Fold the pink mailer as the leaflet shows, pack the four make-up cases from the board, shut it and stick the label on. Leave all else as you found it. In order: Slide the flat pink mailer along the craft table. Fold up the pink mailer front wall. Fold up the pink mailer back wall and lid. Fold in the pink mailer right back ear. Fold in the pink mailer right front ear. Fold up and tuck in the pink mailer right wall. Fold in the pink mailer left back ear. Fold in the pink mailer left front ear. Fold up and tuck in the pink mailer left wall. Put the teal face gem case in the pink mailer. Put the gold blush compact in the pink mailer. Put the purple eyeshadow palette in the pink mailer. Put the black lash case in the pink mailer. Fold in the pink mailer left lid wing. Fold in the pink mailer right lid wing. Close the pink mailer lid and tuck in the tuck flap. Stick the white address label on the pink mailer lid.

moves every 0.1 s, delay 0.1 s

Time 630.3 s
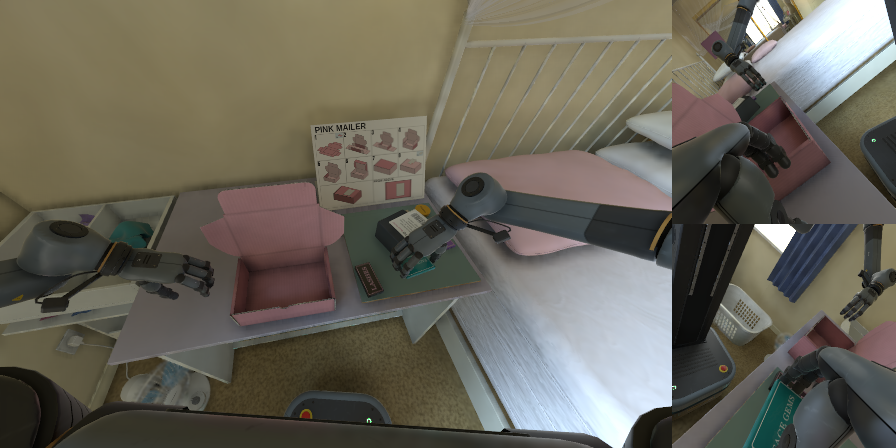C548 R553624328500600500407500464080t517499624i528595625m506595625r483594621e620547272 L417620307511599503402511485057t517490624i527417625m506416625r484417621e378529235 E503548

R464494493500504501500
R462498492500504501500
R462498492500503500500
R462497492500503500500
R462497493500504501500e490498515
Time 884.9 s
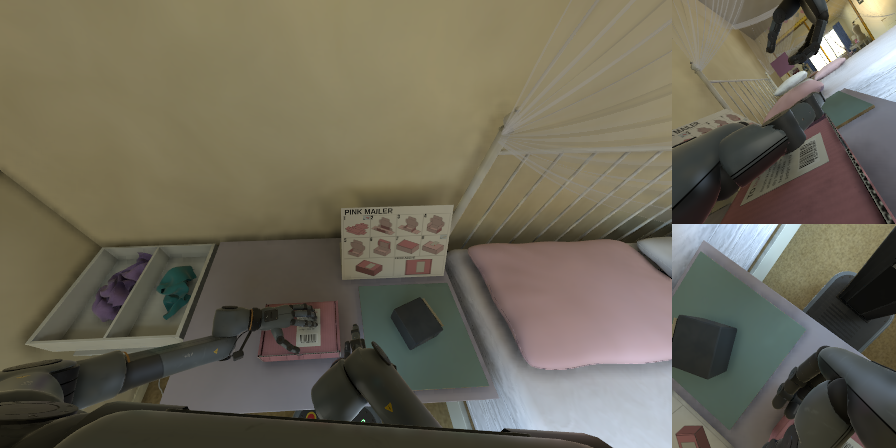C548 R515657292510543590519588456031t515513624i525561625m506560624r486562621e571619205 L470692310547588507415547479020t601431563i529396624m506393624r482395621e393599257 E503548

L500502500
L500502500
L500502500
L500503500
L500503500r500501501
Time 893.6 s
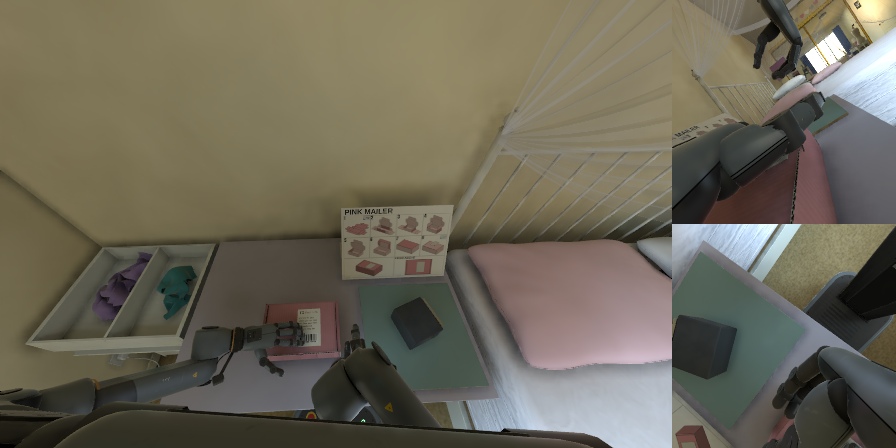C548 R515657292510543590519588456031t515513624i525561625m506560624r486562621e571619205 L461694297549587507415549479020t601431563i529397624m506392625r482395621e388596248 E503548

L500500500i501494498r500504501
Li501493497m500506499r500502501
Li500496499m500502500r500499500
Li500501500m500499500r500497499
Li500502501m500497501r500496498
L499498500499500502500m500496501r500495498
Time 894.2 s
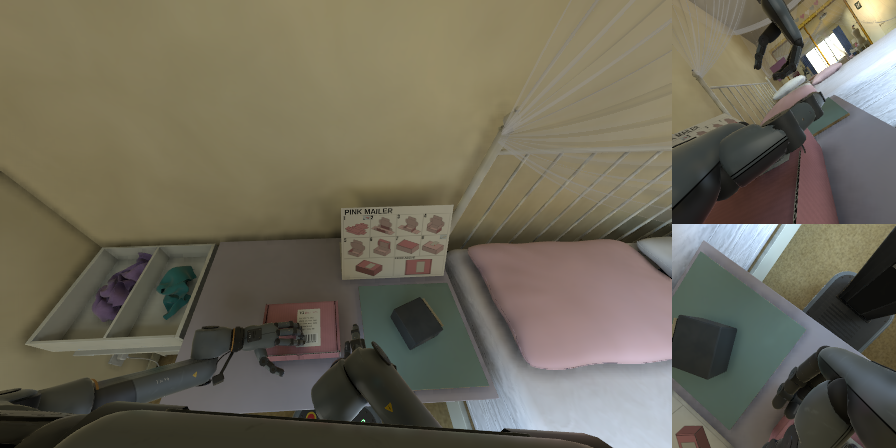C548 R515657292510543590519588456031t515513624i525561625m506560624r486562621e571619205 L461693297549587507415549479020t601431563i529394624m506395624r482397621e388596248 E503548

L498489500r500497499
L496481500500500502500m500498501r500501501
L494479499m500501500r500503501
L492479499500500501500
L491479500
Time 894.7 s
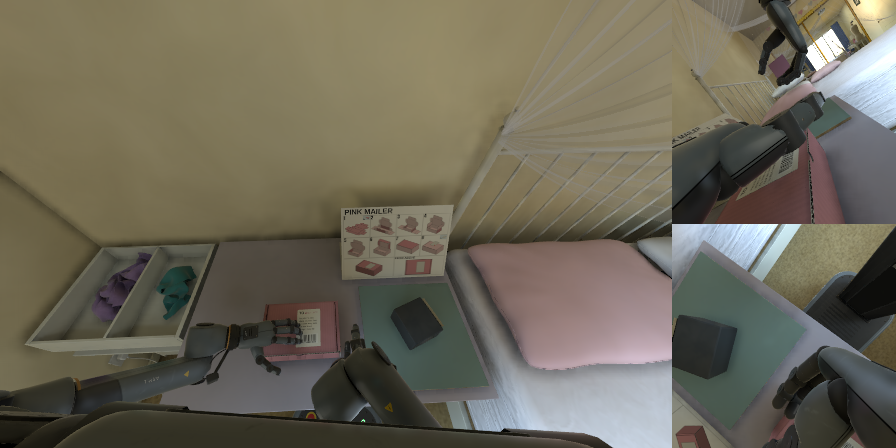C548 R515657292510543590519588456031t515513624i525561625m506560624r486562621e570619205 L459687296546589507414546479021t601431563i529396624m506391625r482394621e384590247 E503548

L491479500
L490480499
L490480499500500500500
L490480499
L492484499
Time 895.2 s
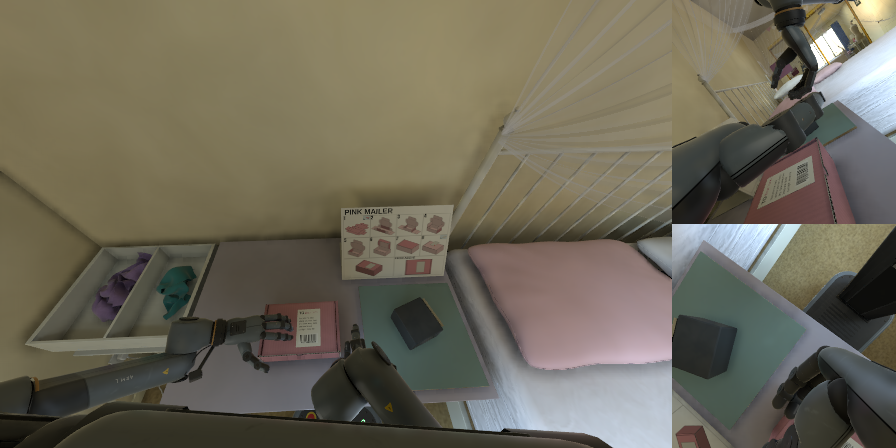C548 R515657292510543590519588456031t515513624i525561625m506560624r486562621e571619205 L454676296545589507414546479021t601431563i529396624m506392625r482395621e378580245 E503548

hold
hold
L500500500
hold
R500499500t502509500i501512499m500512500r499510500 L498498500t500519518m500503500
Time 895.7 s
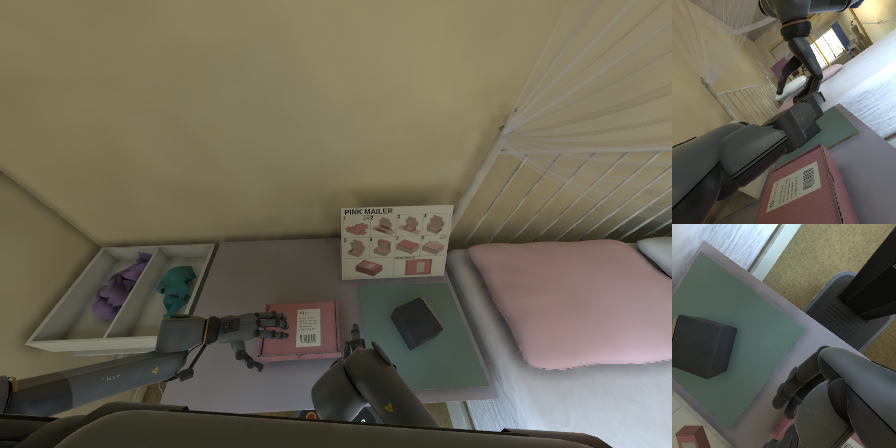C548 R515657291510543590519588456031t515513624i525561625m506560624r486562621e571619205 L452671296545589507414546479021t601431563i529396624m506392625r482395621e377576244 E503548

R501498500t502503500i502517500m500518500r499514500 L497494500t489541538i500498499m500501499r500498500
R502496500t501496500i502520500m500516500r498518500 L495491500500500499500t464557550
R503496500t500487500i502518500m500518500r498519500 L495490500t433558541m500499500
R502496500t500483500i502517500m500519500r498519500 L495490499t428543521
R502496500t500482500i502517500m500520500r498518500 L495490499500500499500
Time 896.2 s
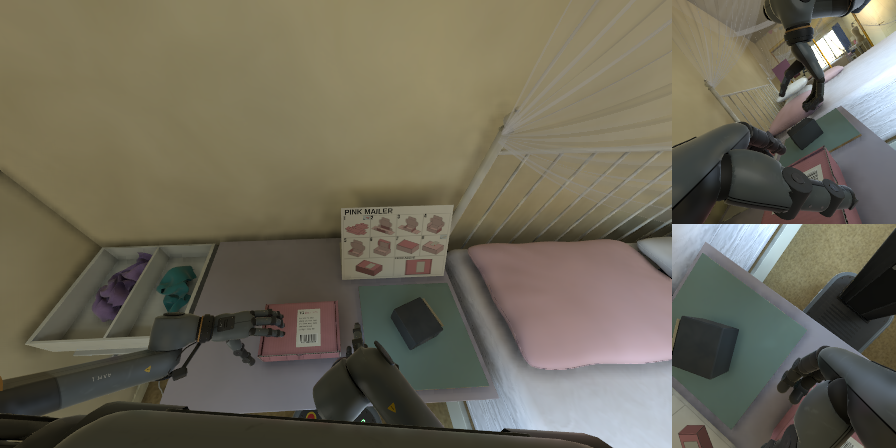C548 R516655292510543590519588456060t516508624i527585625m506584625r484585621e571618205 L450668296546589507414546479088t553498622i529394623m506393624r482393621e376572244 E503548

R502495500t501483498i502517499m500519500r498517500 L495490499
R503495500t501484495i502516495m500518497r498517497 L495490500t492503499
R503496500t500482493i502516493m500517494r498517493 L494490500
R502496500t500481492i502515491m500513492r498516490 L494490499500500499500
R502496500t500482488i502515490m500517488r498515489 L494491499
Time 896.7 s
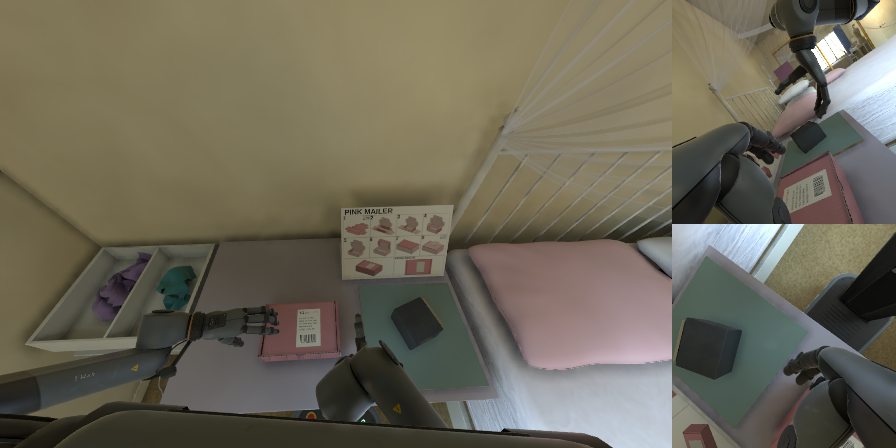C548 R517653292510543590519588456096t517480619i530613620m506614621r481614617e572618204 L447662296547588507414547479096t517513622i529394623m506393625r482393621e374567243 E503548

R502496500t500486488i502514488m500512491r498514489 L492491500
R502496500t500491491i501510491m500511491 L492491500
R502495500 L493491500
R502495500 L493491500
R503496500 L492491500
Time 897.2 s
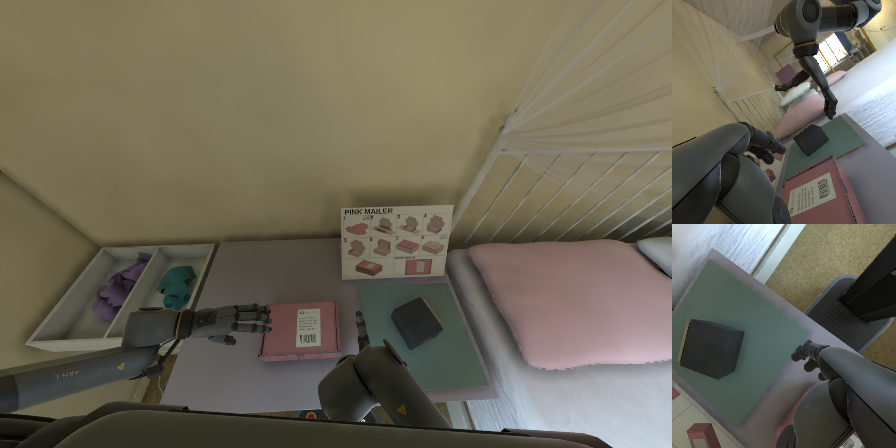C548 R518651292510543590519588456096t517463606i532629606m506631607r480630604e572618204 L443657296547588507415548479096t517513622i529394623m506393625r482393621e374561242 E503548

R502497500 L494493500
hold
L500499500
hold
hold
